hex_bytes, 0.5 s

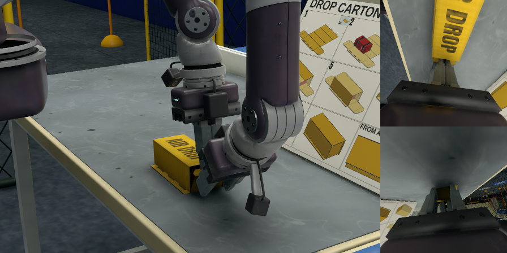R 27 390 913, -31 69 66, -91 0 -42, 32. L 20 361 925, 6 99 -12, 90 0 43, 5. Base. Camera 416, -1 31 95, 100 3 0

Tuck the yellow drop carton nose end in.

7C47F98177F581E805A7F7FB8007EC800800800EBA800800800
